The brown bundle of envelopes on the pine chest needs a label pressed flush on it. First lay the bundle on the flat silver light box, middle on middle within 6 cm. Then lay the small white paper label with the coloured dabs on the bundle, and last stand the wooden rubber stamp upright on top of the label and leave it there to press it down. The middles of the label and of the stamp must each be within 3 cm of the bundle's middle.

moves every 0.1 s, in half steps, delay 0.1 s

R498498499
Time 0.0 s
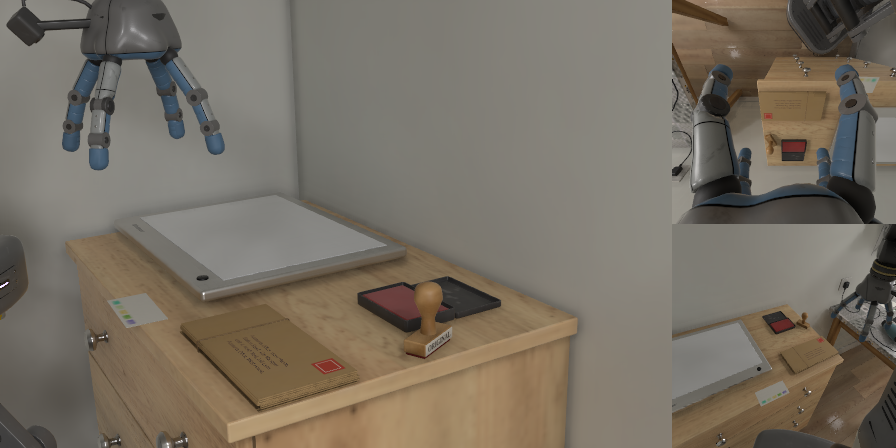C516 R458531434501600500527500596126t500427623i572500623m500572623r428500623e392467455

Ri502500499r498500499
Ri509500496r491500496
Ri512500494r488500494
R496498499i519500488r481500488
Ri515500490r485500490
Ri511500492r489500492
Ri506500495r494500495
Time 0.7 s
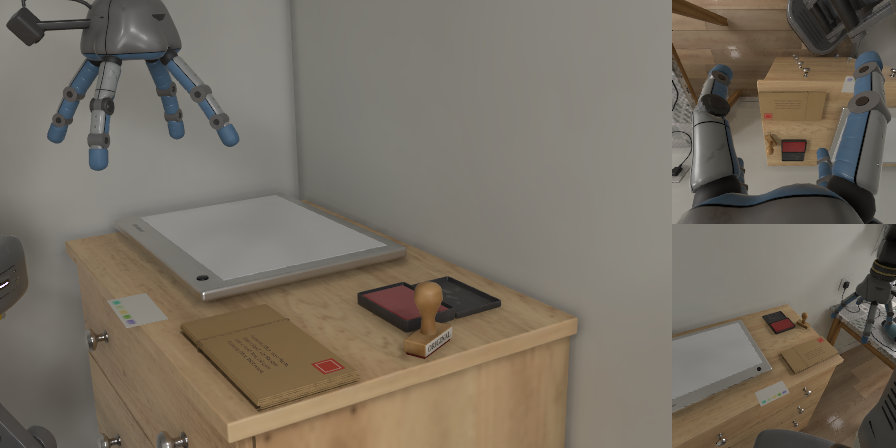C516 R458531434501600500527500596126t500427623i590500614m500572623r410500614e392467455

hold
Ri502500498r498500498
R502510505500506500500
R513530512500514500500
R524550520498522499500
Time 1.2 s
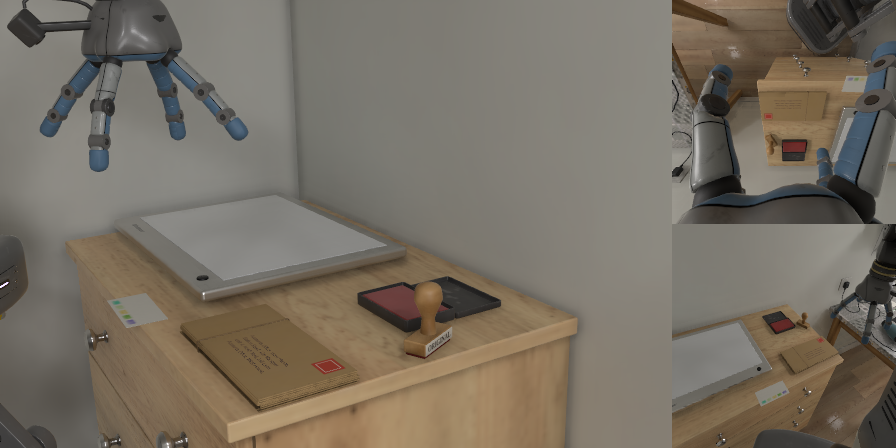C516 R458532435501600500529500596126t500427623i596500609m500572623r404500609e393467455

R532566528498532499500
R535576531500536500500
R537580532501538498500
R536582534501540498500
R536580534500540500500
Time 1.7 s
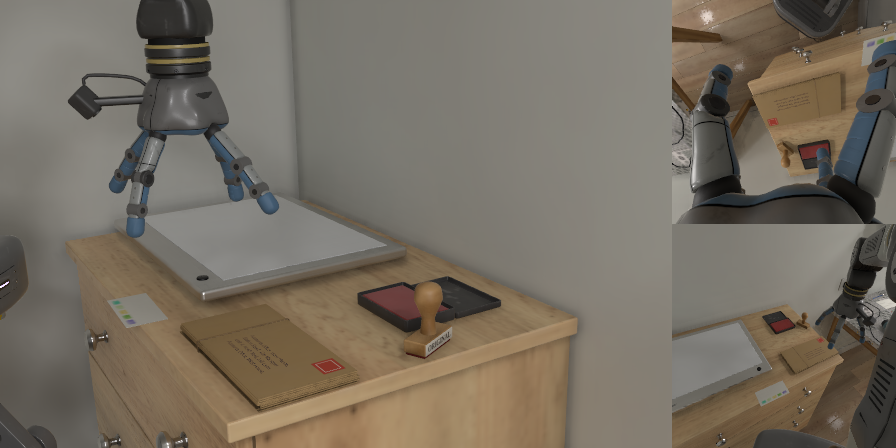C516 R467551443500600500556500583126t500427623i596500608m500572623r404500608e403472456

R537580532500538500500
R537580532501540498500
R533578531499536497500
R526572526499530497500
R517558516501520498500
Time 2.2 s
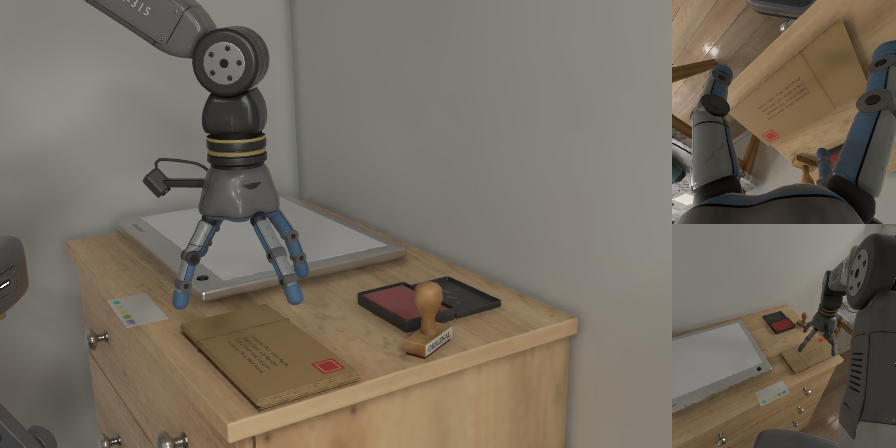C516 R478574452499600499582501557126t500427623i596500608m500572623r404500608e418484458

R506544507501510498500
R500526500
hold
hold
hold
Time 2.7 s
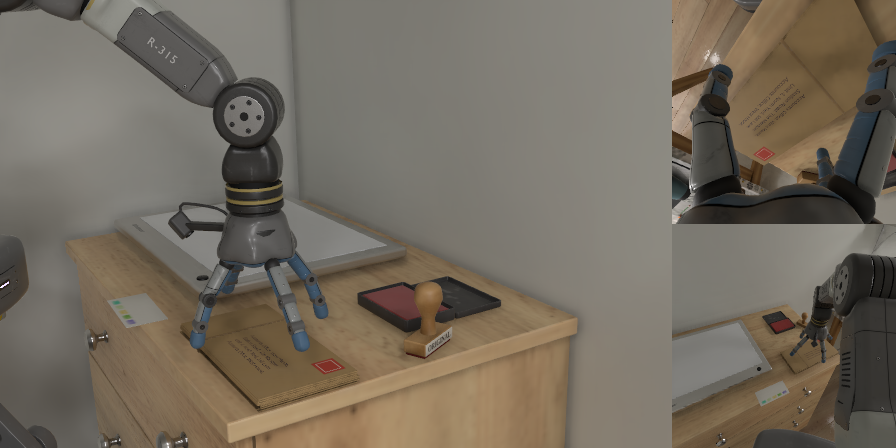C516 R480585454500600499588500548126t500427623i596500608m500572623r404500608e423490459

hold
hold
R496494499
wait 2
R496500499
R497516501
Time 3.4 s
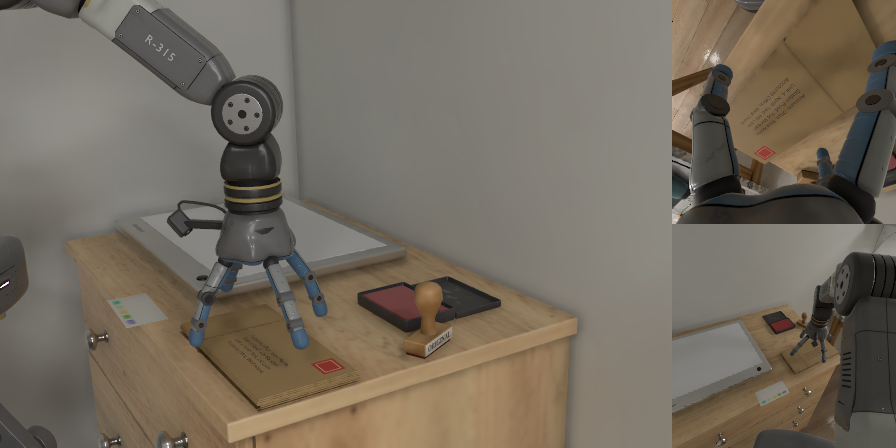C516 R480585454500600499588500548126t500427623i596500608m500572623r404500608e423489459

R497530503
R497534501
R498530499
R498514499
R496502499
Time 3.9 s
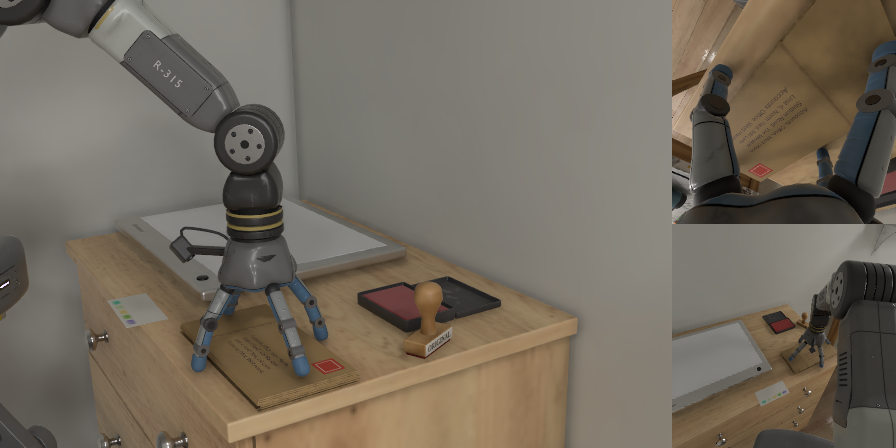C516 R480593455500600499588500548126t500427623i596500608m500573623r404500608e425493459

hold
Rt500505500m500494500
Rt500512500m500488500
Rt500512500m500488500
Rt500510500m500488500
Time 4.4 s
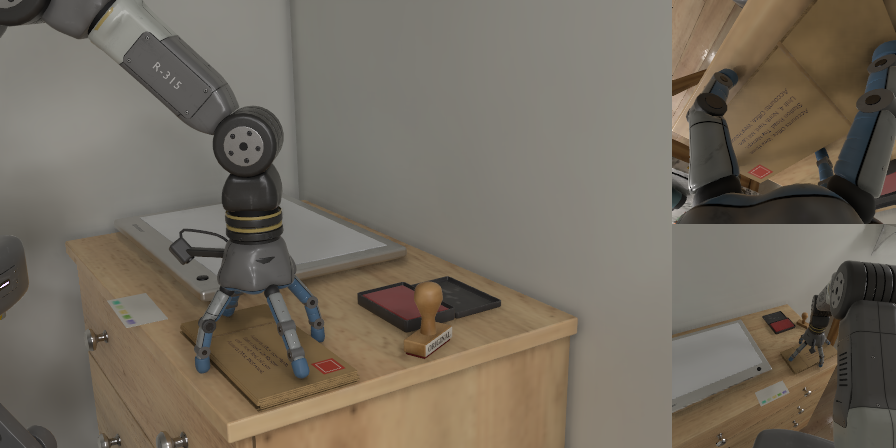C516 R480592455500600500588500548118t500435624i596500608m500566623r404500608e425493459

Rt500499500m500496501
Rt500502502i498500502m500490503r502500502
Rt500508502i495500504m500483503r505500504
R498500499t500510502i495500504r505500504
Rt500511500i495500504m500482501r505500504
Ri495500504r505500504
Rt500511501r505500504
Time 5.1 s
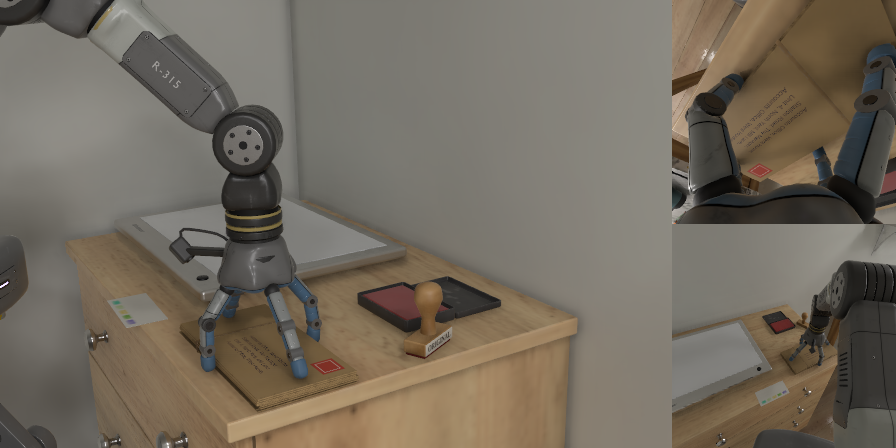C516 R480592455501600500588500548109t500439624i593500611m500561624r408500612e425493459

Ri495500504
Rr505500504
R496498499
R496488499
R497476501
R496460505
R495450507
R497452507
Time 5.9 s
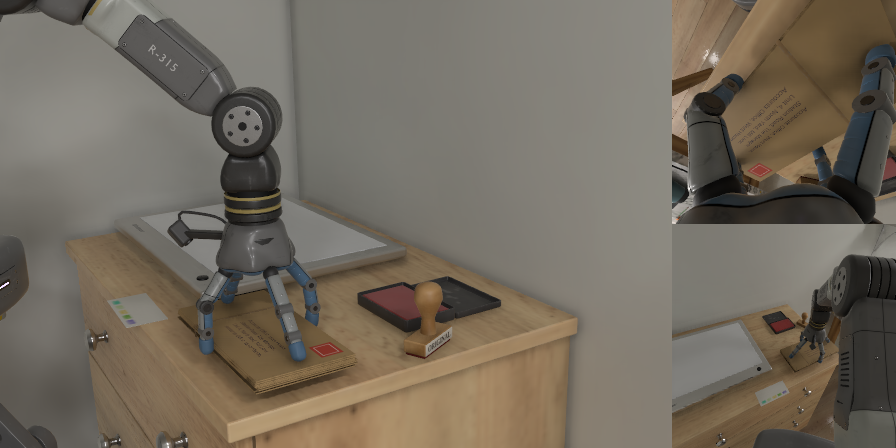C516 R480586456500600499588500548109t500439624i593500611m500561623r408500612e423491459

R498462506
R499478502
R498492499
hold
hold
R495498524
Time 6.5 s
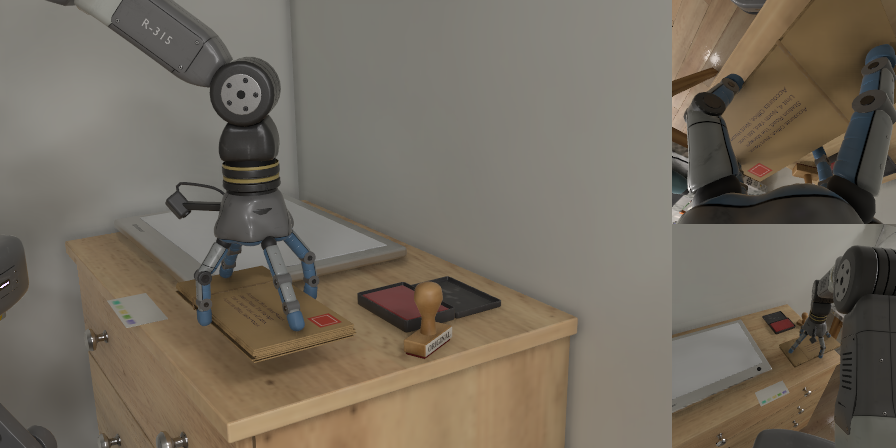C516 R480580457500600499588500548109t500439624i593500611m500561623r408500612e421487460

R492498553500498500500
R488498577
R487498592500498500500
R486498598
R486498600503496499500
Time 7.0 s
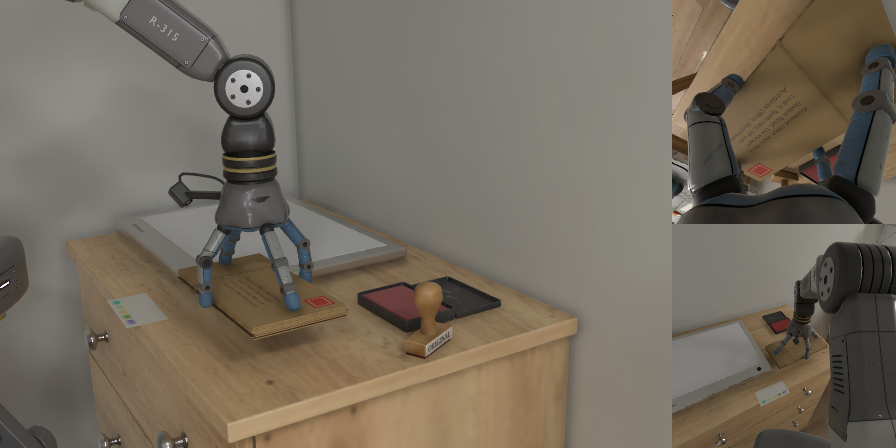C516 R478580473500600499587500549109t500439624i593500611m500561623r408500612e420486468

R485498602
R486498600500498500500
R487498602500498500500
R487496602
R486496600
